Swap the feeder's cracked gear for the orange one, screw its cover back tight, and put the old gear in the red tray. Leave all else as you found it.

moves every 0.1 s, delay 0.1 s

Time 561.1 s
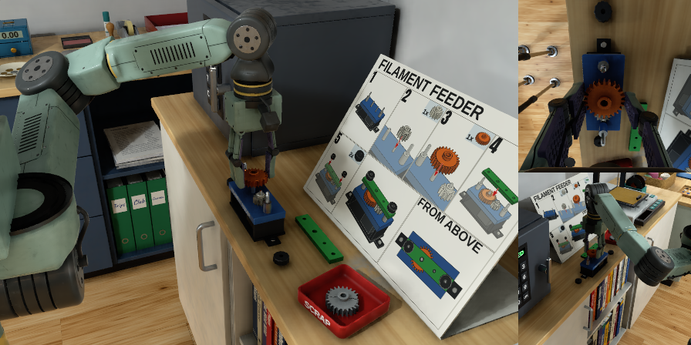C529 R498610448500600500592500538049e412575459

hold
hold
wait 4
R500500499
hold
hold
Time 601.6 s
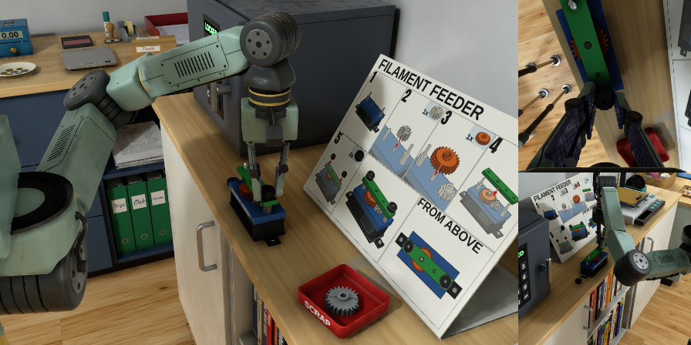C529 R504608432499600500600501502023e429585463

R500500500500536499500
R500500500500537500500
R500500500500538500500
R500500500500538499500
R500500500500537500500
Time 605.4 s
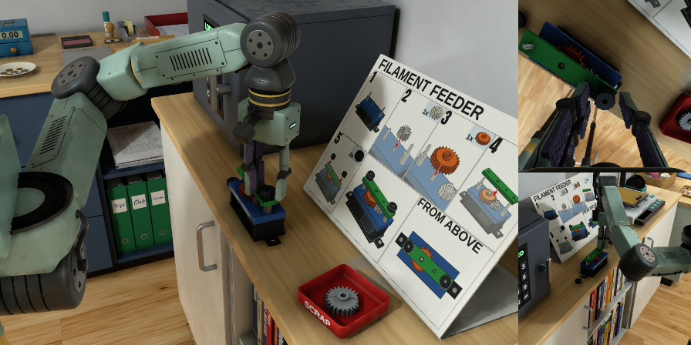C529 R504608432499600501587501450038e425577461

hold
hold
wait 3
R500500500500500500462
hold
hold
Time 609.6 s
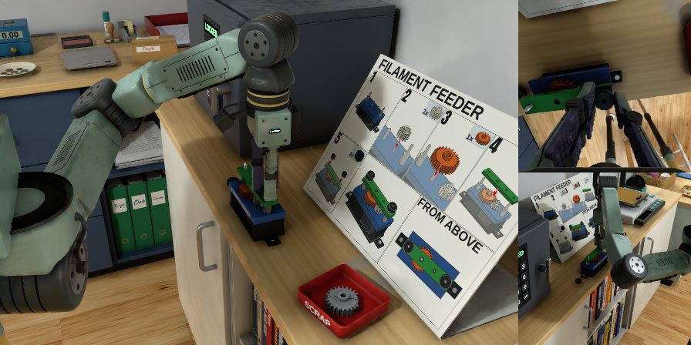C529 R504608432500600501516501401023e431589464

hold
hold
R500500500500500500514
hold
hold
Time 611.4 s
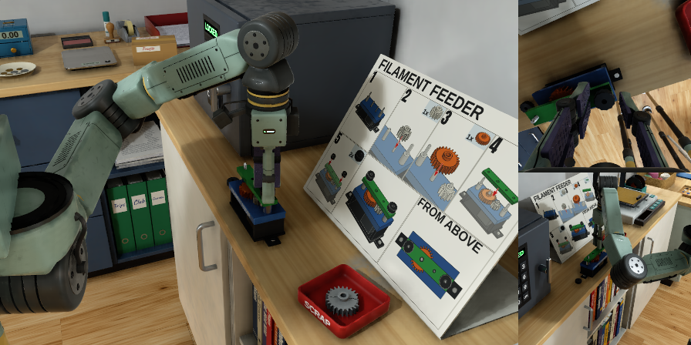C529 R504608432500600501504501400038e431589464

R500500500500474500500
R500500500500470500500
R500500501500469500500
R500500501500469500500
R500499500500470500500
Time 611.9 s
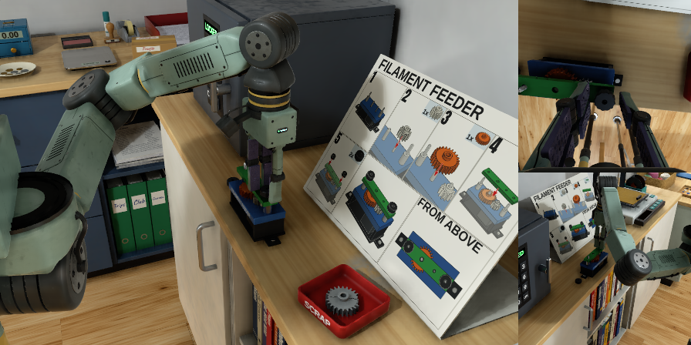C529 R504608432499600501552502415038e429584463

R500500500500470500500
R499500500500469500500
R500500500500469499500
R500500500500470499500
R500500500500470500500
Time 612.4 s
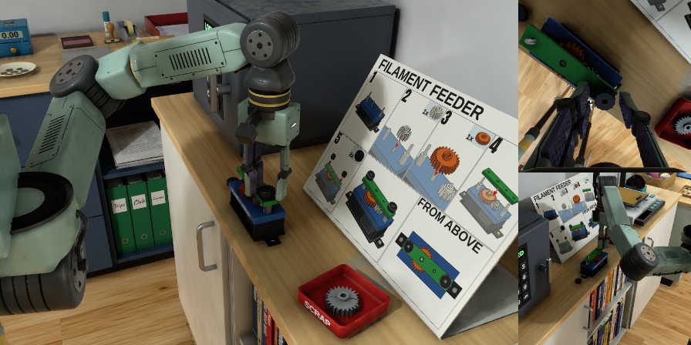C529 R504608432499600501590501457038e425577461

R500500500499469500500
R500500500500469500500
R500500500500500500500
hold
hold
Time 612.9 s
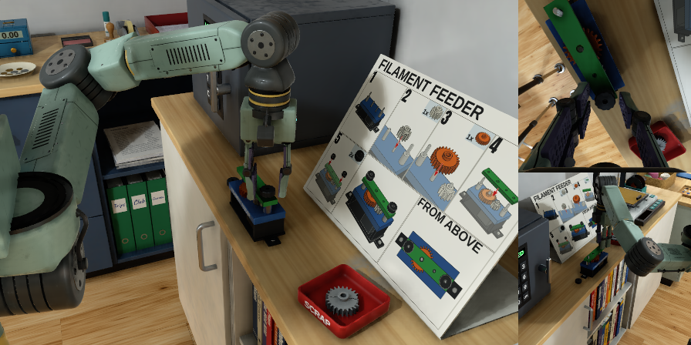C529 R504608432499600500599501487038e423572459

hold
hold
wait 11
Re504507503
Re510521508
Re516530510
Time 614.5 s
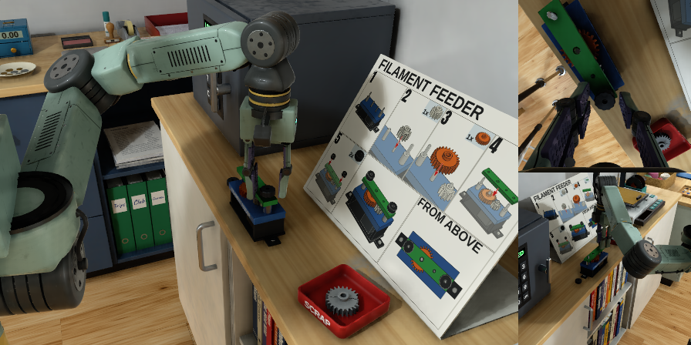C529 R504608432499600500599501486038e424574460

Re517531509
Re514523506
hold
hold
hold
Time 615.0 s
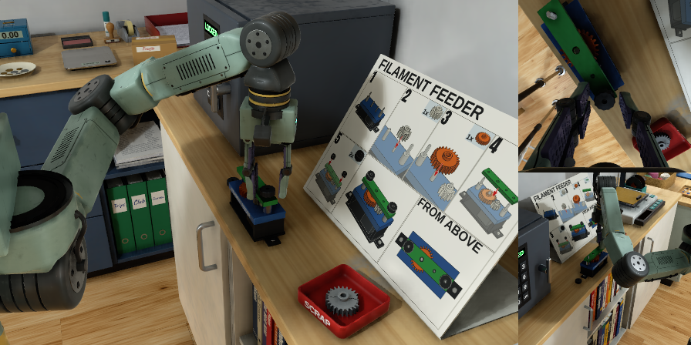C529 R504608432499600500599501485038e430587464

hold
R500500500500493500500
R500500500500484500500
R500500500500480500500
R500500500500480500500
R500500500500479500500
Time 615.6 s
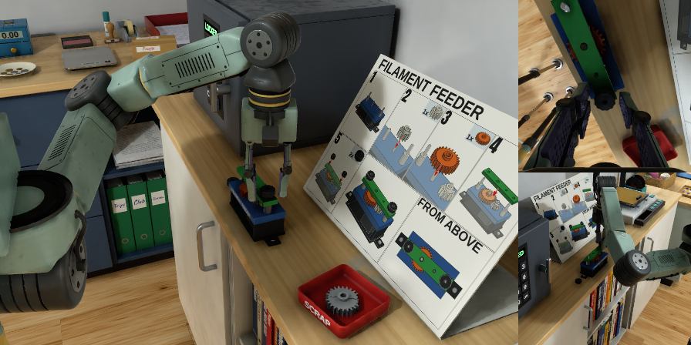C529 R504608432499600500600501504038e429584463

R500500500500479500500
R500500500500480500500
R500499500500480500500
R500499500500480500500
R499500500500487500500
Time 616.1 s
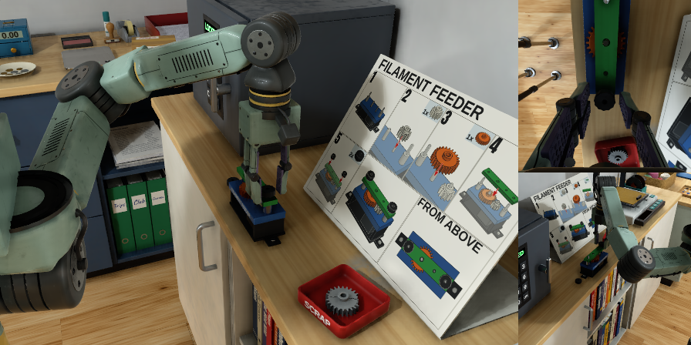C529 R504608432499600500591501542038e426580462

hold
hold
hold
R501500500
hold
hold
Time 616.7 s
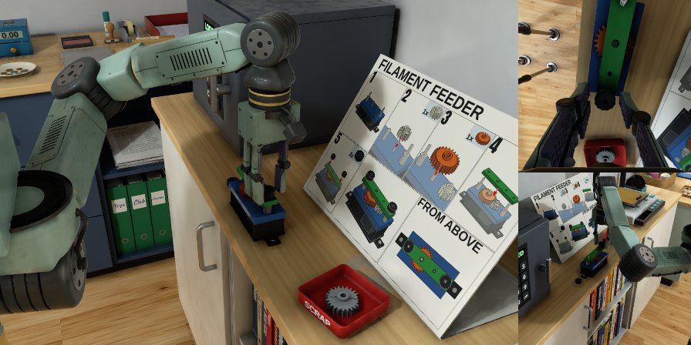C529 R504608432499600499585501552038e425578462

R500500500500499500500
hold
hold
R500500500500500500462
hold
hold
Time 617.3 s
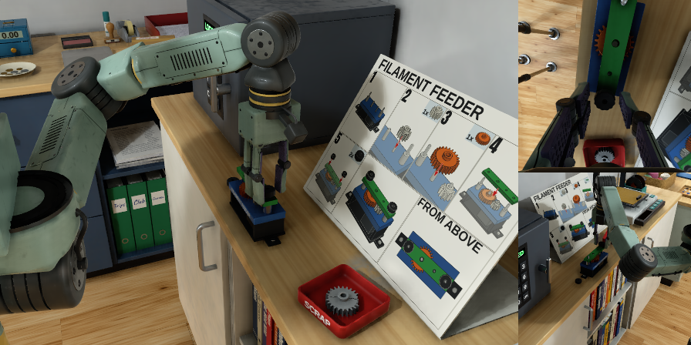C529 R504608432499600499585502553037e425578462

hold
hold
hold
hold
hold
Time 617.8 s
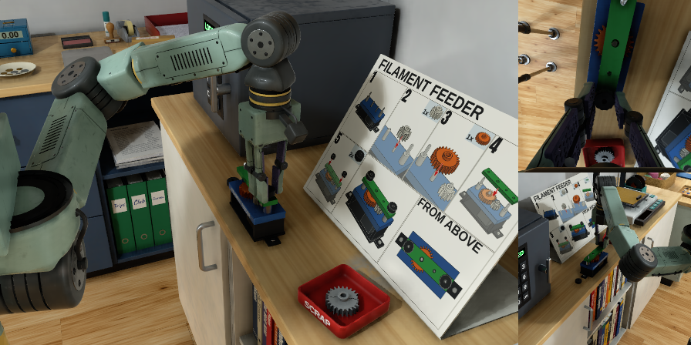C529 R504608432499600499585501553024e425578462

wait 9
R500500500
hold
hold
hold
hold
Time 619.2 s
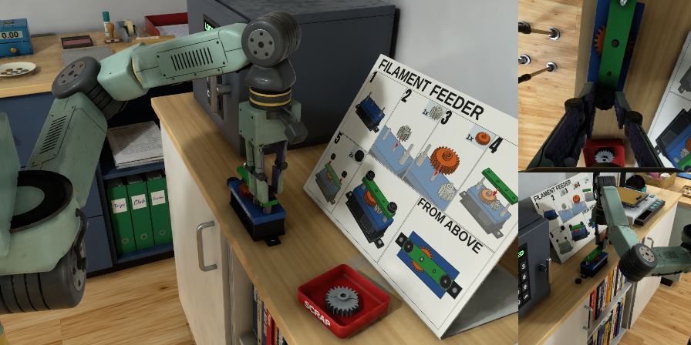C529 R504608432498600499585502553024e425578462

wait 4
R500500500500506499500
R500500500500521499500
R500500500500533500500
R500500500500537500500
R500500500500537499500
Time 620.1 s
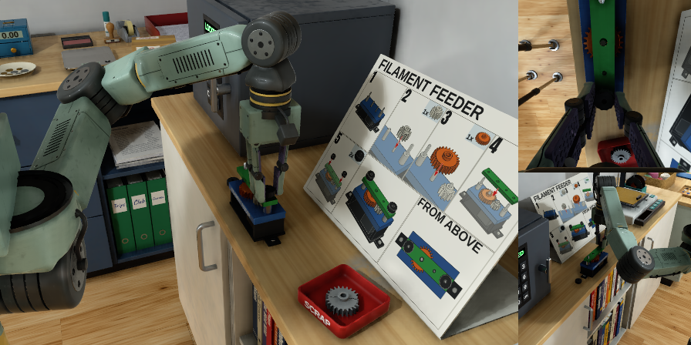C529 R504608432498600500596502528023e428582463

R500500500500537500500
R500500500500537500500
R500500500500536499500
R500500500500537500500
R500500500500537500500
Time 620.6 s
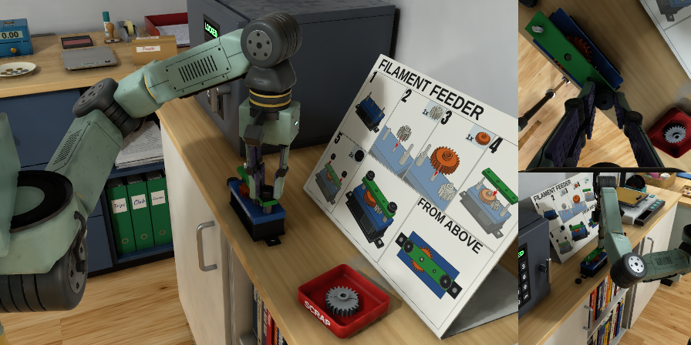C529 R504608432499600501592502460023e432589464

R500500500500536500500
R500500500500537500500
R500500500500538500500
R500500500500537500500
R500500500500537500500
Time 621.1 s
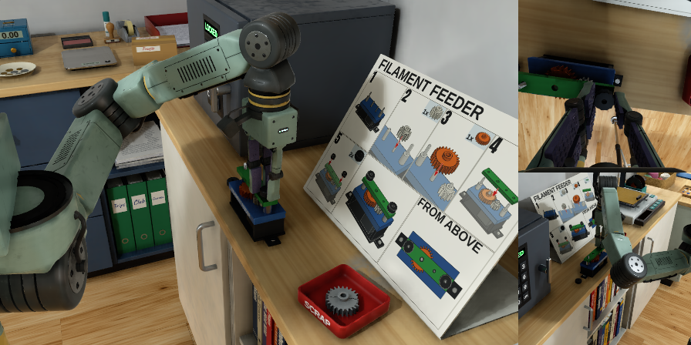C529 R504608432499600502544502410023e432589464

R500500500500531500500
R500500500500517500500
hold
hold
R500500500500500500514
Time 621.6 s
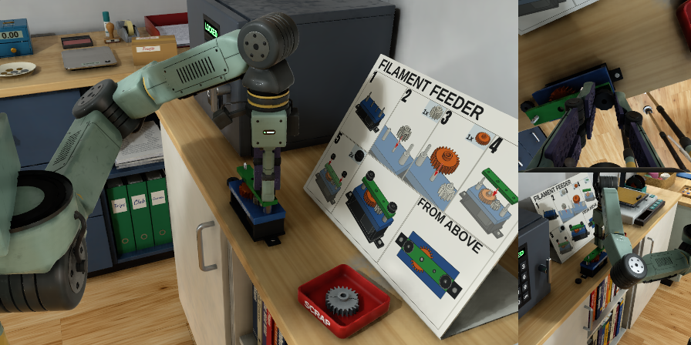C529 R504608432500600502503502400023e431589464

hold
hold
hold
hold
hold
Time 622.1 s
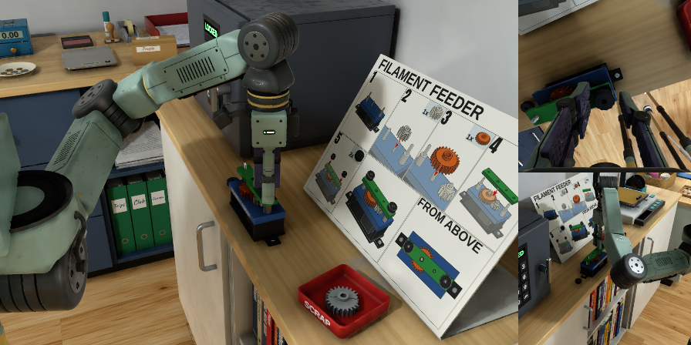C529 R504608432500600502503502400038e431589464

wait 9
R500500500499500500500e498497499
hold
Re496495499
R500500500499500500500e495493499
R500500500
hold
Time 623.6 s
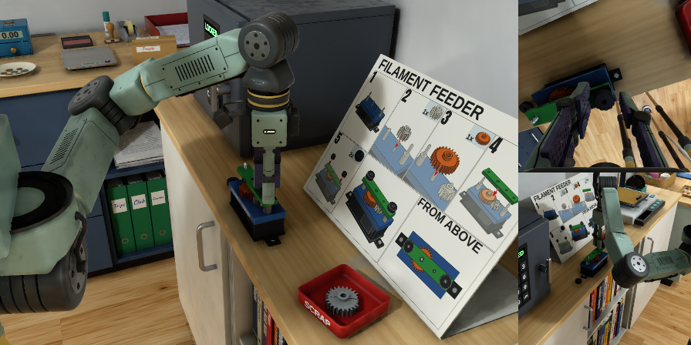C529 R504608432500600500503500400038e430587464

hold
R500500500500493500500
R500500500500481500500
R500500500500472499500
R500500500500470499500
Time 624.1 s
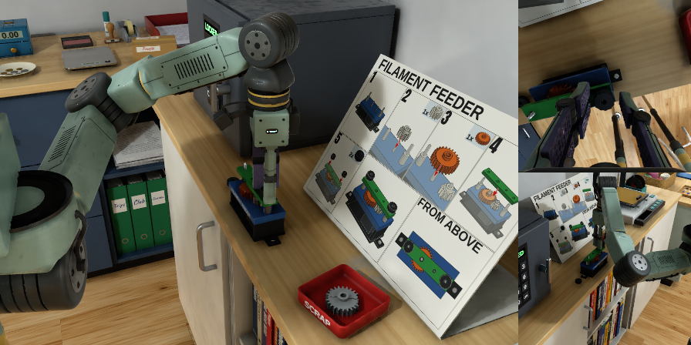C529 R504608432500600500516500401038e429585463

R500499500500469500500
R500500501499469500500
R500500501500469500500
R499500500500470500500
R499500499500470500500
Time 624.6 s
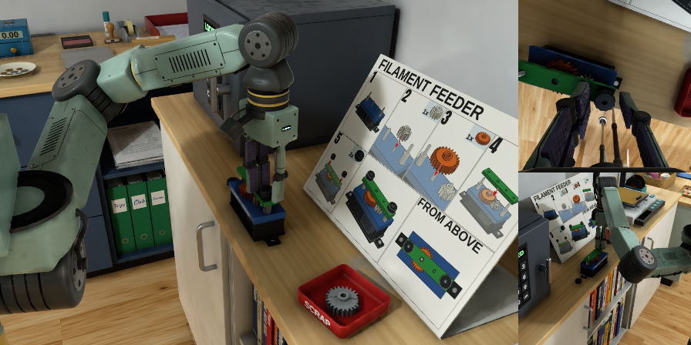C529 R504608432500600500568500427038e425579462

R500500500500476500500
hold
R500500500500497500500
R500500500
hold
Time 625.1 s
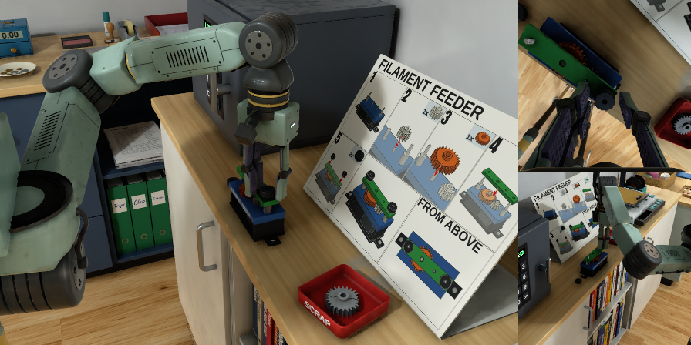C529 R504608432500600500588500453038e423574460

hold
hold
hold
R500500500499500500462
hold
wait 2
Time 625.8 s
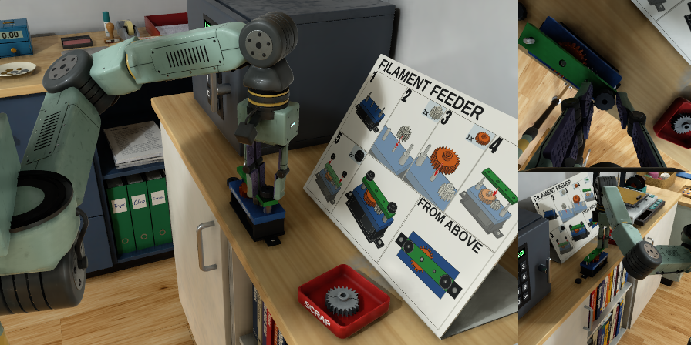C529 R504608432500600499588500453026e423575460

hold
hold
hold
hold
hold
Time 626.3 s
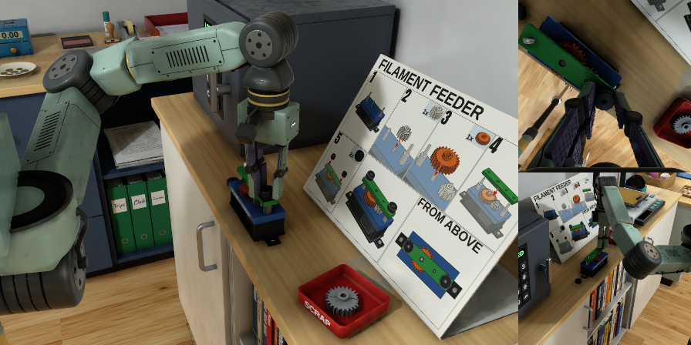C529 R504608432500600499588500453024e423575460

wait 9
R500500500
hold
hold
hold
hold
hold
hold
hold
R500500500500507499500
R500500500500520499500
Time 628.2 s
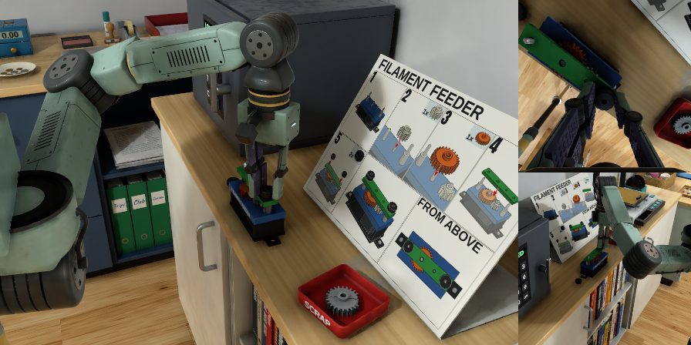C529 R504608432500600500588500452023e423574460

R500500500500528499500
R500500500500530499500
R500500500500531499500
R500500500500531500500
R500500500500531500500
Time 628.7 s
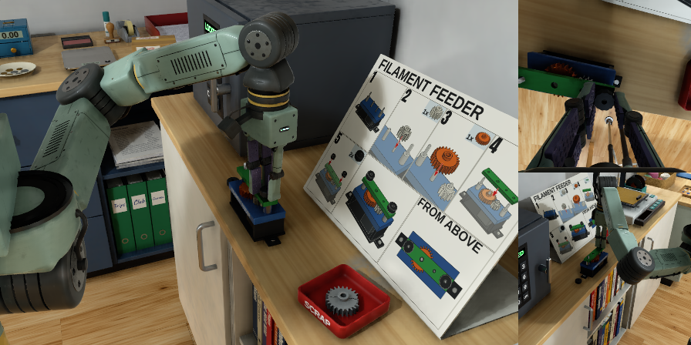C529 R504608432500600500551500414023e426581463

R500500500500530499500
R500500500500531500500
R500500500500524500500
hold
R500500500499502500500
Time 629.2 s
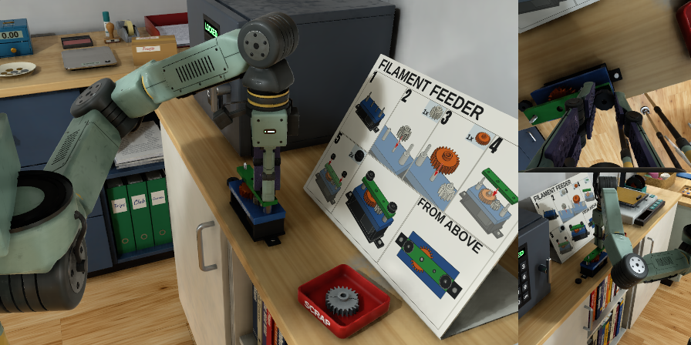C529 R504608432500600500504500400023e431589464

hold
hold
R500500500500500500515
R500500500500500500514
hold
hold
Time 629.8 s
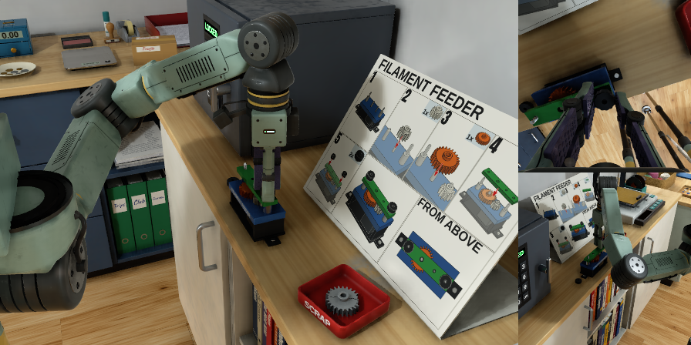C529 R504608432500600501503501400030e431589464

hold
hold
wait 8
R500500500500493500500
R500500500500481500500
R500500500500472500500
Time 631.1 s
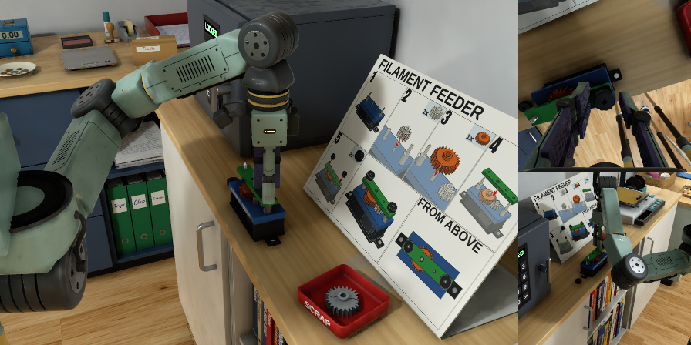C529 R504608432500600500507500400038e431588464

R500500501500469500500
R500500501500469500500
R499500500500469500500
R500500500500469500500
R500500500500470500500
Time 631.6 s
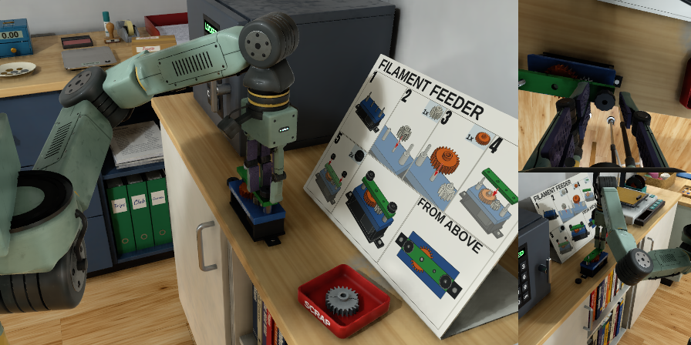C529 R504608432500600500559500419038e427582463

R500499500500470500500
R500500500500469500500
R500500500500469499500
R500500500500470499500
R500500500500469500500
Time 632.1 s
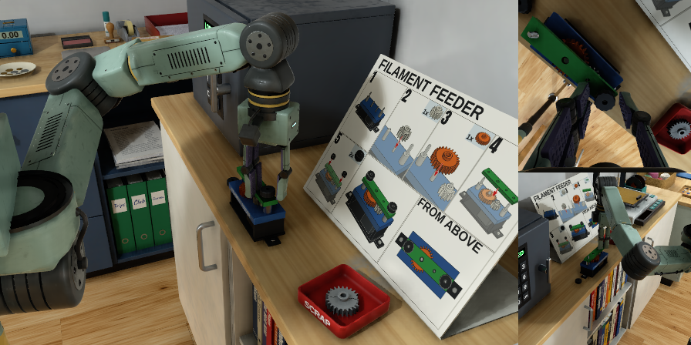C529 R504608432500600500594500465038e423575460

R501500500499469500500
R500500500500500500500
hold
hold
hold
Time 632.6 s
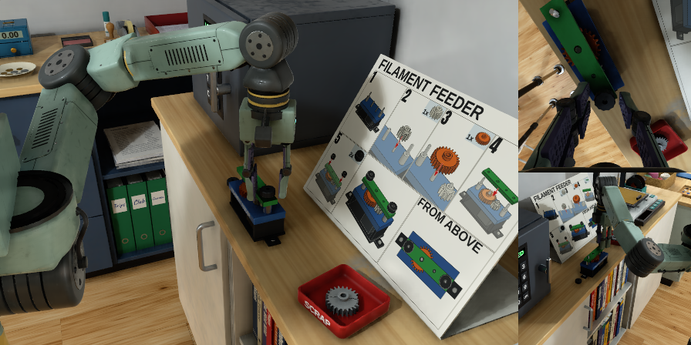C529 R504608432500600500599500488038e422572459

hold
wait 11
Re503507503
Re509520508
Re515529510
Re517531509
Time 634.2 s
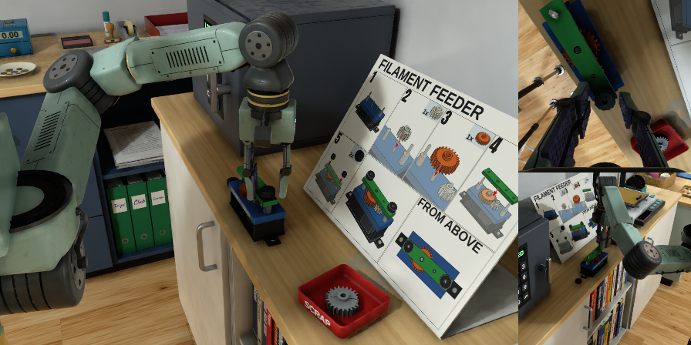C529 R504608432500600500599500488038e424576461

Re517529507
Re513520504
hold
hold
hold
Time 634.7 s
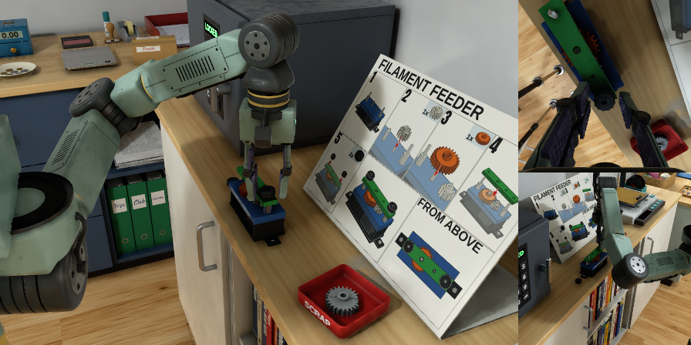C529 R504609432500600500599500488038e430588464

R500500500500493500500
R500500500500481500500
R500500500500473500500
R500500500500470500500
R500500500500470500500
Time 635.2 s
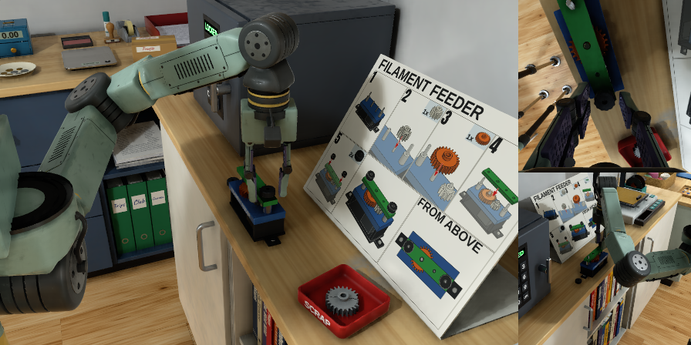C529 R504608432500600500599500512038e429585463

R499500500500470500500
R499500500500477500500
hold
R501500500500497500500
hold
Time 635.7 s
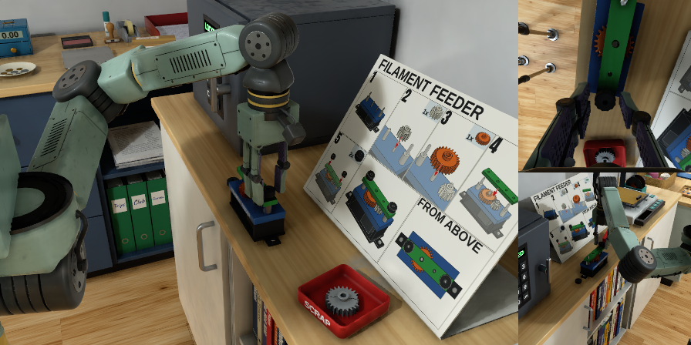C529 R504608432499600500585500553038e425580462

hold
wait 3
R499500500500501500462
hold
R500500500
hold
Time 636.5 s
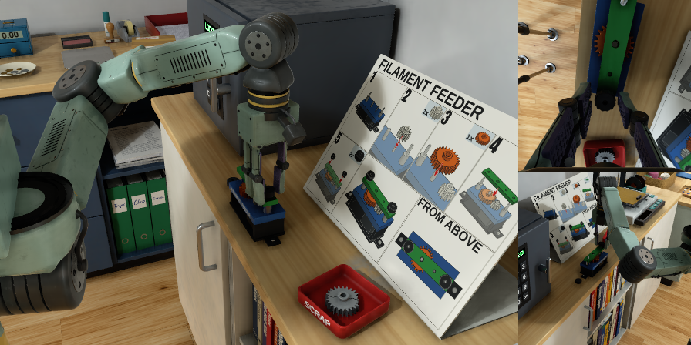C529 R504609432499600500585500553030e425580462

hold
hold
hold
hold
hold
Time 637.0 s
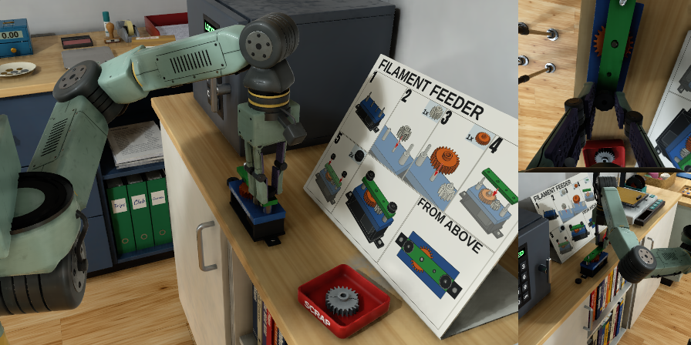C529 R504609432499600500585500553024e426580462

hold
hold
R500500500
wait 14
R500500500500508499500
R500500500500523499500
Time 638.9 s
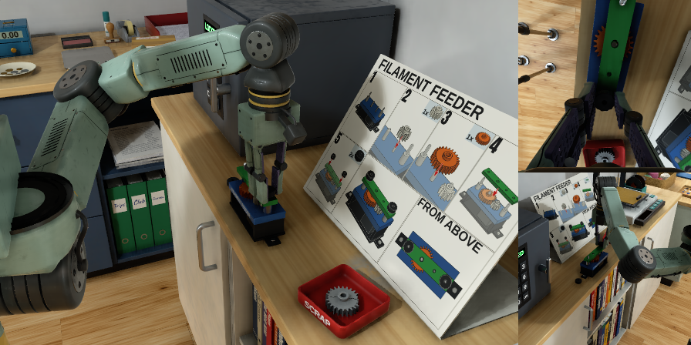C529 R504609432499600500586501551024e426580462

R500500500500533500500
R500500500500537500500
R500500500500538500500
R500500500500538500500
R500500500500537500500
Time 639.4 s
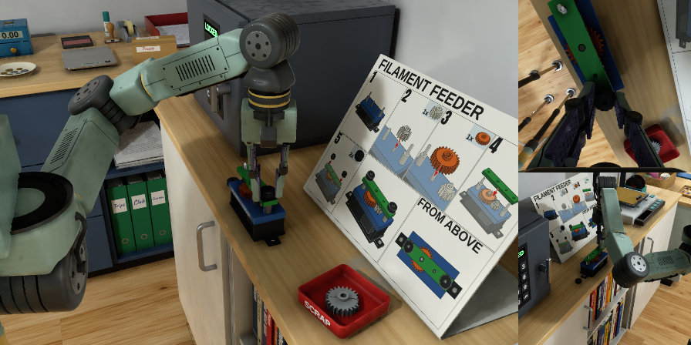C529 R504609432499600500600501490024e430587464

R500500500500536500500
R500500500500537500500
R500500500500537500500
R500500500500537500500
R500500500500537500500
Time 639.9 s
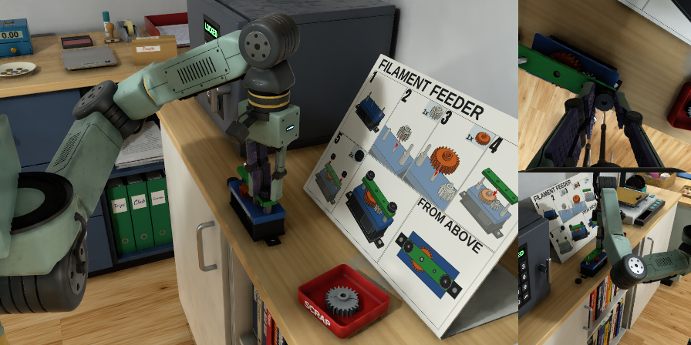C529 R504609432500600501570501429024e432590464

R500500500500537500500
R500500500500537500500
R500500500500536500500
R500500500500529500500
R500500500500514500500
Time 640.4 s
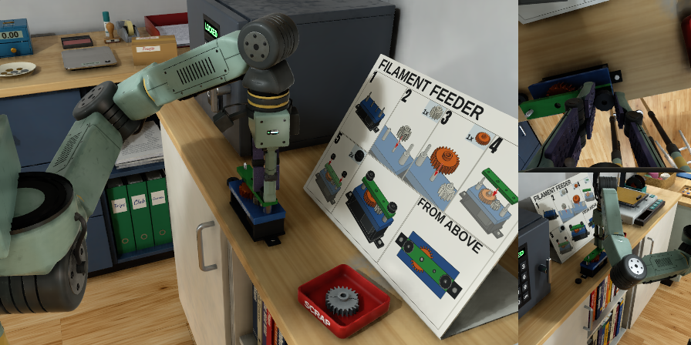C529 R504609432500600501510501401024e432590464

hold
hold
R500500500500500500514
hold
hold
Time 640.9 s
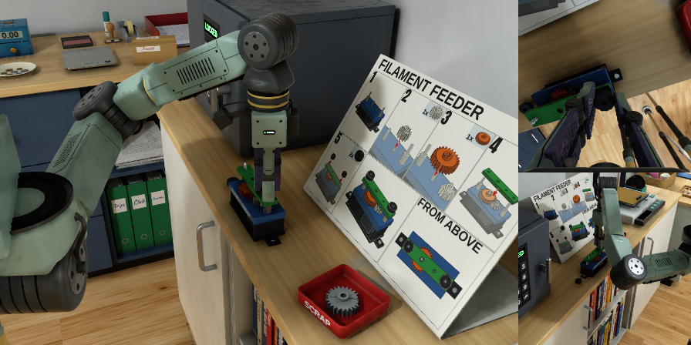C529 R504609432500600501503501400026e432590464

hold
hold
hold
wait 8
R500500500500493500500
R500500500500481500500
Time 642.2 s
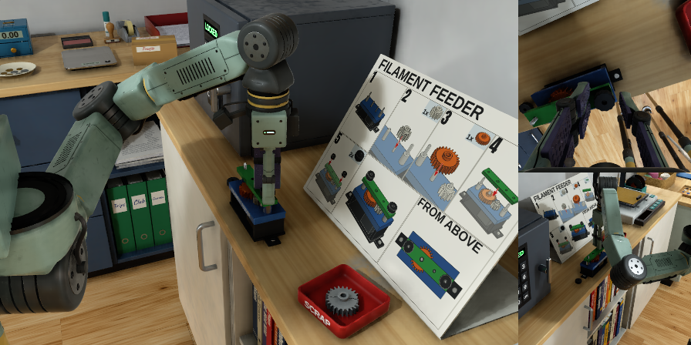C529 R504609432500600501504501400038e432590464

R500500500500472500500
R500500500500469500500
R499500500500469500500
R499500500500469500500
R500499500500469500500
